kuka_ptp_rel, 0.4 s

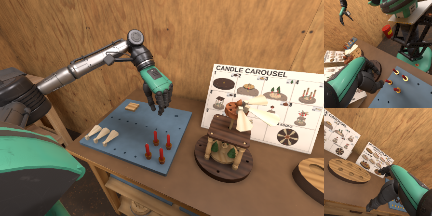R joints 110 113 -75 130 -92 67 -161, 382 -415 332, 25 0 -97, 97 0 25, 96, tips 15 -12 123, 21 106 124, 4 106 125, -13 107 122, -28 104 102. L joints 75 74 -58 95 123 -96 -74, 411 316 216, -2 0 -100, 19 98 -1, 8, tips 15 -30 124, 15 -63 126, 7 -44 74, -10 -40 66, -21 -39 59. Torso joints 288. Base. Head 36 32. Camera 108 54 509, 64 50 -58, 59 -80 -5

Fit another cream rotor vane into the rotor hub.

R: PTP_REL {A1 -0.01, A2 -0.07, A3 0.02, A4 0.02, A5 -0.05, A6 0.04, A7 0.09}
L: PTP_REL {A1 -10.00, A2 17.30, A3 -2.94, A4 2.15, A5 5.48, A6 9.46, A7 -9.90}
L: GRIP(8.5)
